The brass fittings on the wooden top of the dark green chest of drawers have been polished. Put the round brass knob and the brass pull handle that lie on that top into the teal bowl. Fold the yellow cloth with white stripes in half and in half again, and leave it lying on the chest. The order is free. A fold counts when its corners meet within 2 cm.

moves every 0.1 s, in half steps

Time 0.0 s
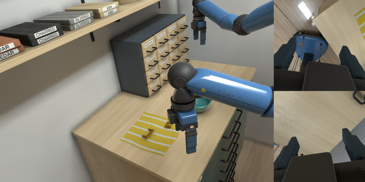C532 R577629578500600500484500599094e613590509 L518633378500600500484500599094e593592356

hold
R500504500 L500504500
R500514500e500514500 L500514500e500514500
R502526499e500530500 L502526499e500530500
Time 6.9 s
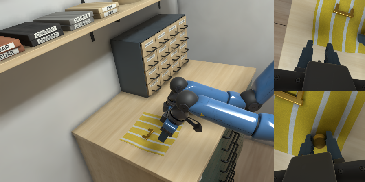C532 R510684456474597502510500599029e600654446 L501664416460588525553500585028e596625367

hold
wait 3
R502478499500504500500
R503454501500508500500
R507430505502510499500
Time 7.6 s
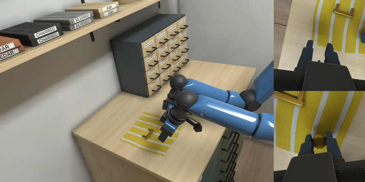C532 R510679456474597503513500599029e599653446 L501664416460588525553500585028e596625367

R518416513500512500500
R540426533500516509500
R562450554503516519500
R577476566505516518500
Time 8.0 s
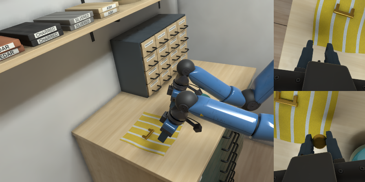C532 R518664463467594507524501597029e602655448 L501664416460588525553500585028e596625367

R584494571504516512500
R587504572504516507500
R584508571503518505500
R577508566502516504500
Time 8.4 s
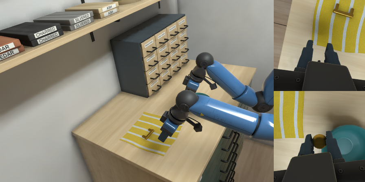C532 R537664479462591514536501593029e617662451 L501663416460588525553500585028e596625367

R572506560504514503500
R555504546503512501500
R538502530502508499500
R519500515
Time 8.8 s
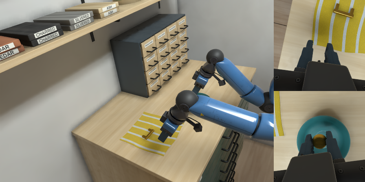C532 R549665489462591518544501590029e625664452 L501663416460588525553500585028e596625367

hold
R500500500
hold
R501502502
